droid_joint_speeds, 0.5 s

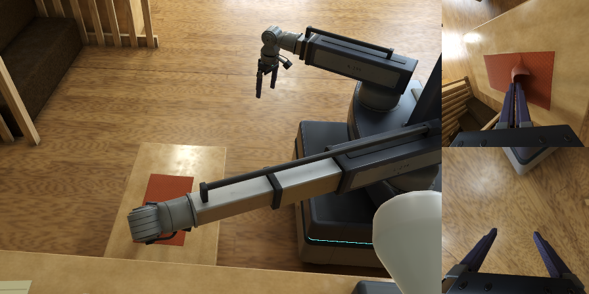R joints 28 5 5 0 -90 12, 414 -363 299, 0 0 -100, 64 77 1, 80. L joints 23 143 159 37 -101 -19, 710 303 349, 7 -61 -79, 0 79 -62, 2. Torso joints 47. Camera 508 859 1186, 5 -70 -71, -100 -8 0

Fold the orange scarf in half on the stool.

[0.00, 0.000, 0.000, 0.00, 0.00, 0.00, 0.00, 0.03, -0.001, -0.002, -0.26, 0.08, -0.09, 1.00, -0.001]
